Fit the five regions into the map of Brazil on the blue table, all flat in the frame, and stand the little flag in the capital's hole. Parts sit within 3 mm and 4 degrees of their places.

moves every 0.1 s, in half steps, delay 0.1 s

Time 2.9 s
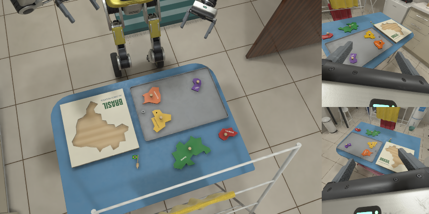C570 R438704415558548434435478427110e358731453 L548742427456536418413505549110e577781514

hold
B503500505
B511500519
B521501538
R504502496 L503502497 B530501552
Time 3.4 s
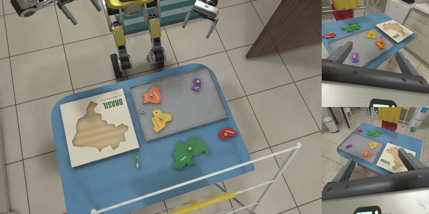C570 R442703411560548436437478425110e360731449 L552742427459536416411505545110e578781515

L503502500 B534502560
R501500499 B534502561
L501500501 B531502555
B524501542
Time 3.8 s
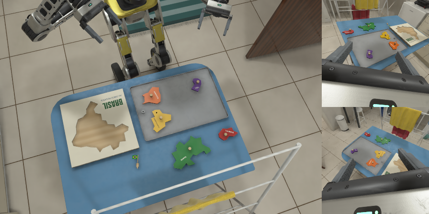C570 R467704394570548448452479415110e378731418 L572742429475536410404505529110e581781520

B513500524
L497498500
R494498503
hold
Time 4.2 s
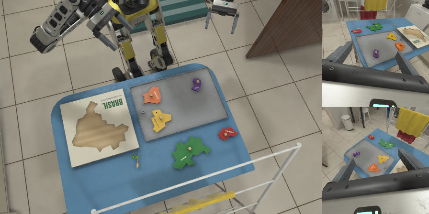C570 R475704389574548452457478412110e388731403 L579742431480536409403505523110e582781522

hold
hold
hold
R517516500500498500460
R537532501501496501460
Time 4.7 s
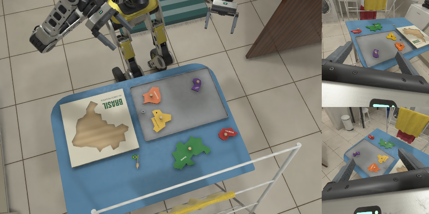C570 R475704389573548452457479412110e388731404 L578742431480536409403505523110e582781522

R557552501504492504460
R571566502507484507474
R579574502510478510500
R581574503511476512500
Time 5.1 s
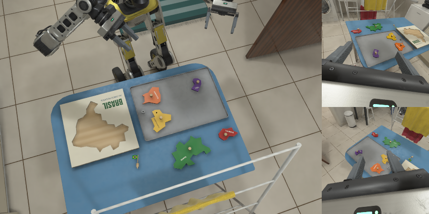C570 R486714389575552459464480409044e393734400 L578742431480536409403505523110e582781522

R579574505511476514500
R578574503510476516500
R579574502508476514500
R579572502508476514500
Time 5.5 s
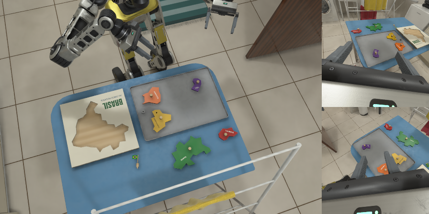C570 R504730390575562477483485403044e408742392 L578742431480536409403505523110e582781522

R578572503508476514500
R576572502507476516500
R576574502505476514500
R576572502504476516500
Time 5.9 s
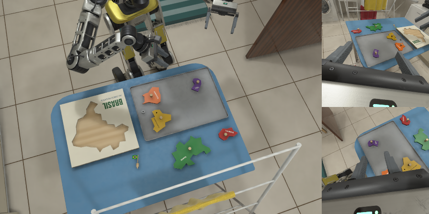C570 R521746390570571494502490401044e424749388 L578742431480536409403505523110e582781522

R576572502504476516500
R575572500504476516500
R574574502504476516500
R574574502501478516500
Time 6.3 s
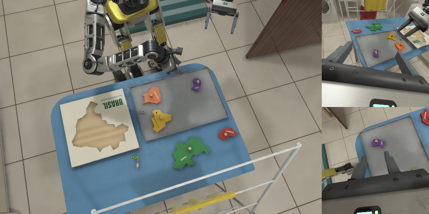C570 R537762391561579509521494402044e440753388 L578742431480536409403505523110e582781522

R574574502501478516500
R568574501500478514500
R559568501500484511500
R548560501500492506500
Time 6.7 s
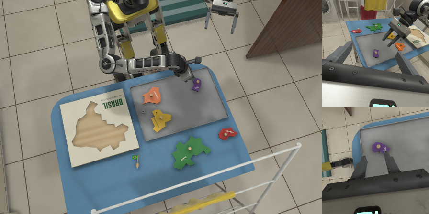C570 R553778392548585519538499408044e458753391 L578742431480536409403505523110e582781522

R531546501500496503500
R517534500
R507518499
R503506500
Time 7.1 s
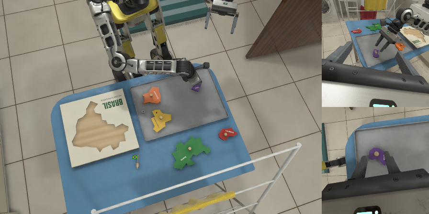C570 R560789392544587521543500410044e466754394 L578742431480536409403505523110e582781522

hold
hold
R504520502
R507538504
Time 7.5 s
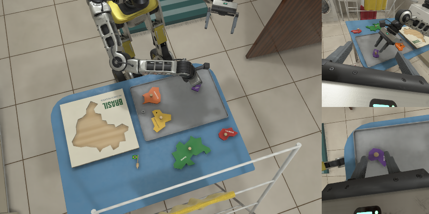C570 R561790392545587521542500409044e467755394 L578742431480536409403505523110e582781522

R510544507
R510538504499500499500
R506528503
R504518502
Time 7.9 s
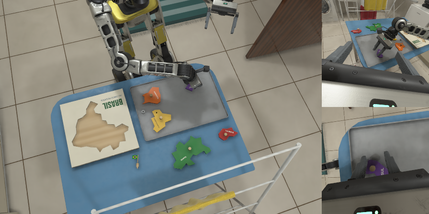C570 R563799393545587521542500409044e468758396 L578742431480536409403505523110e582781522

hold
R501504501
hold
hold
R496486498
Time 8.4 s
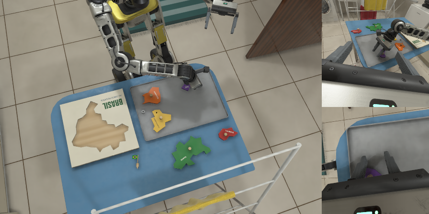C570 R563800393545587521542500409044e468759397 L578742431480536409403505523110e582781522

R489472497e492498494
R469460497
R448464497
R439488500500500503500
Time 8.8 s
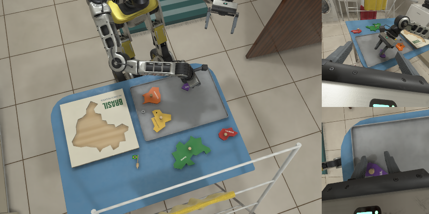C570 R558794393545587520542499409044e465758396 L578742431480536409403505523110e582781522

R446516505
R470532506
R494532503
R506524503
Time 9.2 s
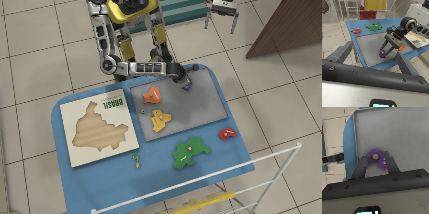C570 R549797394544587521542500409044e455761394 L578742431480536409403505523110e582781522

R506516503
hold
hold
hold
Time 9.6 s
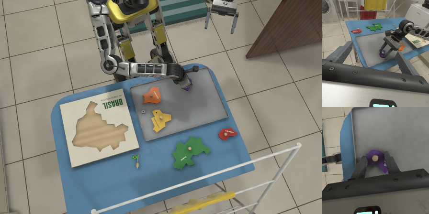C570 R550800394544587521542500409044e456762395 L578742431480536409403505523110e582781522

R500500500500500500460
R500500500500500500460
R500500500500500500463
hold
hold
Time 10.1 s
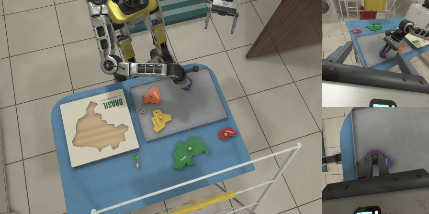C570 R550800394544587521542500409014e456762395 L578742431480536409403505523110e582781522

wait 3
R500480500
R496456498500502500500
R480434491500510500500
R461428485500518500500
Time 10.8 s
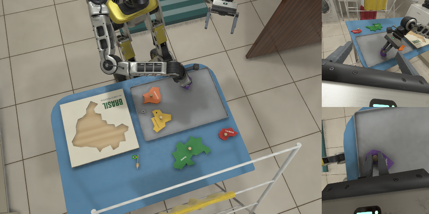C570 R549794394544587520541500409014e455760394 L578742431480536409403505523110e582781522

R449446482500528500500
R448470480500534500500
R448488480501536501500
R451494481500538500500
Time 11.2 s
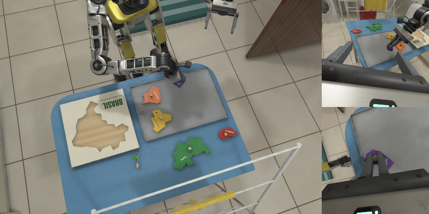C570 R539784390548587510520500402014e445757390 L578742431480536409403505523110e582781522

R452500482500538500500e452512507
R452500482500536500500
R452500482500536500500
R452500482500538500500
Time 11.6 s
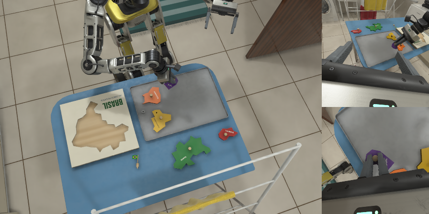C570 R528784386549587496492500400014e435759391 L578742431480536409403505523110e582781522

R452502482501538501500
R452502482501536501500
R452500482500536500500
R452498482500538500500
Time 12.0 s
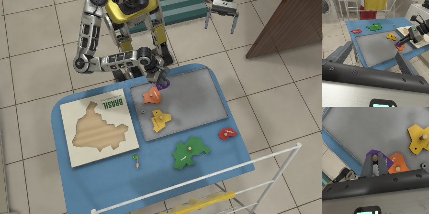C570 R518784382546587483465500406014e426759393 L578742431480536409403505523110e582781522

R451500483500538500500
R452500482500538500500
R452502482500536500500
R452500482499536501500
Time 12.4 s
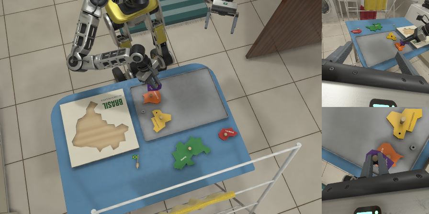C570 R507783378539587471440501420014e418759395 L578742431480536409403505523110e582781522

R451500483500538503500
R451500483501538501500
R451502483500536500500
R451500483500536500500
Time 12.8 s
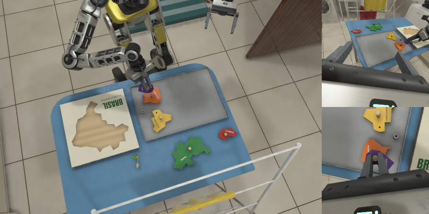C570 R497784374529587461420500440014e413758397 L578742431480536409403505523110e582781522

R452500482500538500500
R452500482500538500500
R451500483500538500500
R449500482500538503500
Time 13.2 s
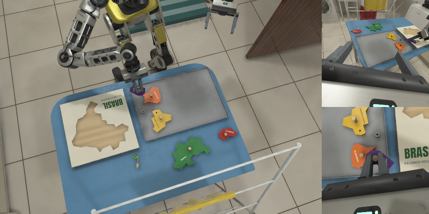C570 R486783371518587455406501465014e408758398 L578742431480536409403505523110e582781522

R449500482500536503500
R451500483500536500500
R451500483500538500500e483480500
R451500483500538500500e480472497
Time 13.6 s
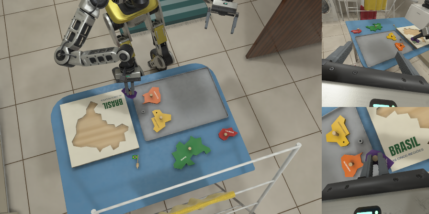C570 R475784367504587452400500492014e405756400 L578742431480536409403505523110e582781522

R451500483500538500500e480468497
R452500485500536500500e483474500
R451500483500536500500
R451500483501538501500
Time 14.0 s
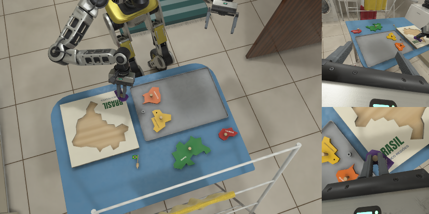C570 R465783363491587452402500520014e400750399 L578742431480536409403505523110e582781522

R451500483501538501500e489482500
R451500483500538500500e486474500
R451500483500536500500
R452500485500536500500
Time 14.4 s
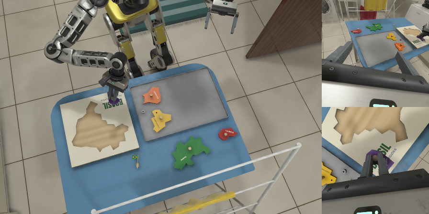C570 R454784360477588457412500547014e397747400 L578742431480536409403505523110e582781522

R452500485499538501500
R449500485499538501500
R449500485500538500500
R449500485500536500500e486478503
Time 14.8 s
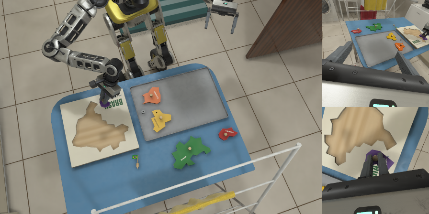C570 R443784356466587465428500570014e395745401 L578742431480536409403505523110e582781522

R440506480500536500500e483474505
R433514476500534500500
R441530482500524500500
R458542485500512500500
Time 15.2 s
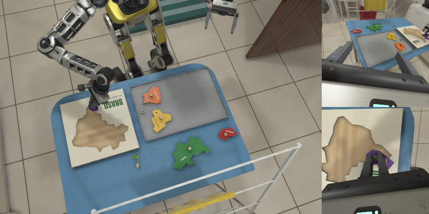C570 R430786352458588475448500586014e392741402 L578742431480536409403505523110e582781522

R478542491
R493534498
R501518501
hold
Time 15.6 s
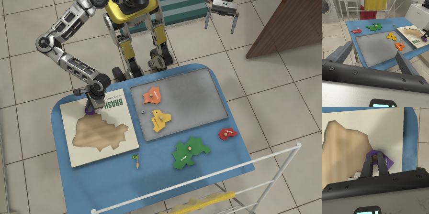C570 R426794351458587477451500587014e390741404 L578742431480536409403505523110e582781522

hold
R500504500500502500500
R500508500499504499500
R500512500
R500512500
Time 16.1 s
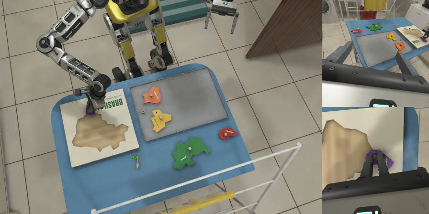C570 R426795351458588477452500588014e390742404 L578742431480536409403505523110e582781522

R500512500
R500510500
hold
hold
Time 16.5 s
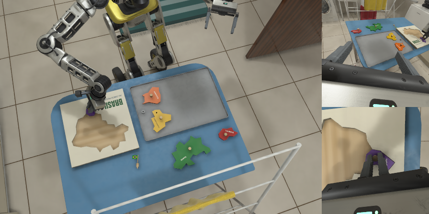C570 R426798351458588477453500588014e390743404 L578742431480536409403505523110e582781522

hold
R500502500500500500522
hold
hold
hold
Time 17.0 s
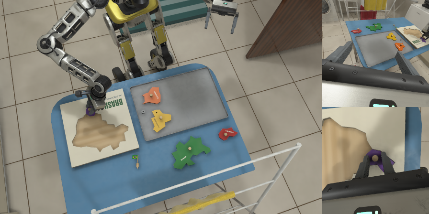C570 R426798351458588477452500588036e390743404 L578742431480536409403505523110e582781522

hold
hold
R506478503500500500508
R514454506500498500500
R537436506500492500500
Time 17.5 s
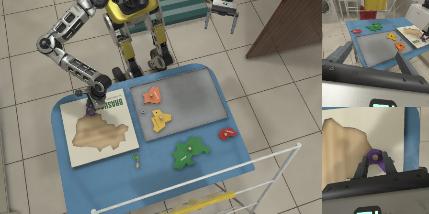C570 R427795351458588477452500588044e390743404 L578742431480536409403505523110e582781522

R562432504500486500500
R586450500500478500500e550510463
R601472495501472501500e560502456
R608488494500470503500e566492453
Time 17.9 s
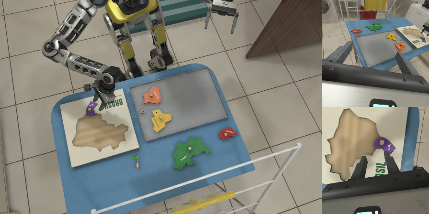C570 R442783352461588471441500581044e397743399 L578742431480536409403505523110e582781522

R609498492499470501500e569486456
R611500491500470500500e570480460
R609500492500468500500e573484466
R610500494499468499500e574494473
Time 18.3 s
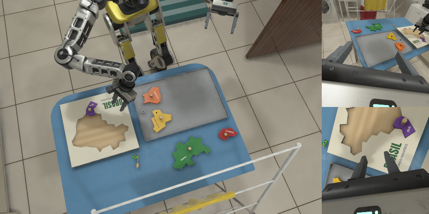C570 R465782350467587463425500566044e412740390 L578742431480536409403505523110e582781522

R612502493499468499500e577502479
R611500491499468501500
R611500491499468501500
R611502491499470499500
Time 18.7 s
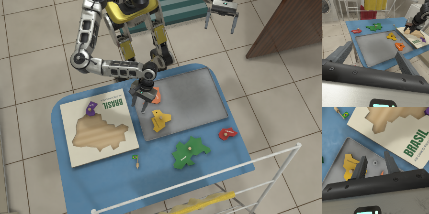C570 R489782348476587456411499546044e429740385 L578742431480536409403505523110e582781522

R608506491499470499500
R591516491499476499500
R571528490499484499500
R543532490
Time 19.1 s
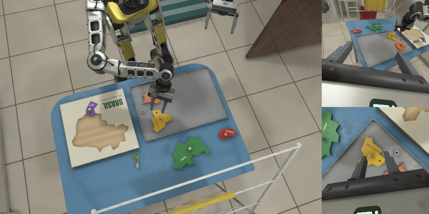C570 R511784346486586452404500528044e446740384 L578742431480536409403505523110e582781522

R519528490
R503518494500500500500
hold
hold
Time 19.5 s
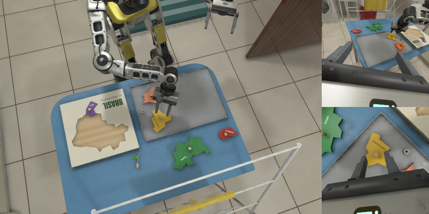C570 R515789345486586451403500526044e451742385 L578742431480536409403505523110e582781522

hold
hold
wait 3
R497520494
R495540489
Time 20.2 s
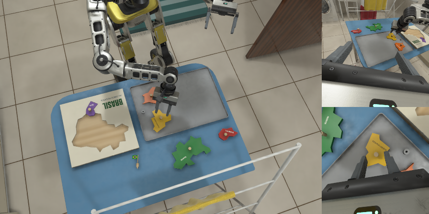C570 R515790345487586451403500526044e451742385 L578742431480536409403505523110e582781522

R496546487
R497538491
R499528493
R497518494
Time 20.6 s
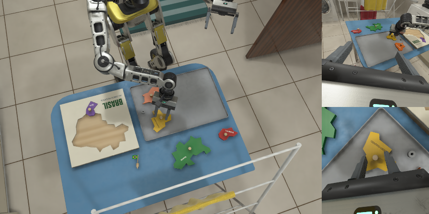C570 R514798342486586451404500526044e451746386 L578742431480536409403505523110e582781522

R499510499
hold
hold
hold
R500498500500498500460
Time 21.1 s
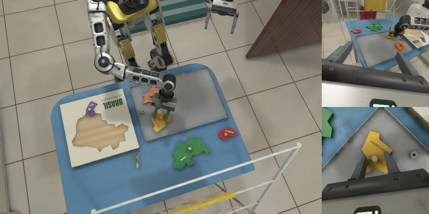C570 R513800342487586451403500526044e451747387 L578742431480536409403505523110e582781522

R500498500500498500460
R500500500500500500460
hold
hold
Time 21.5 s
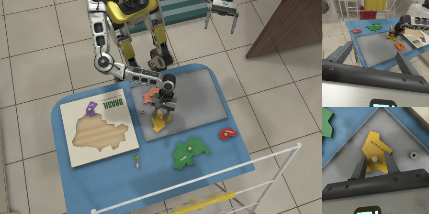C570 R513800342487586451403500526044e451747387 L578742431480536409403505523110e582781522

R500500500500500500460
hold
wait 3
R500480500
R497456500
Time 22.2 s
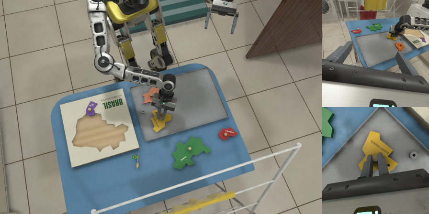C570 R513800342487586451403500526014e451747387 L578742431480536409403505523110e582781522

R480434497500490500500
R462428495500480500500
R445444492500472500500
R438468493500466500500
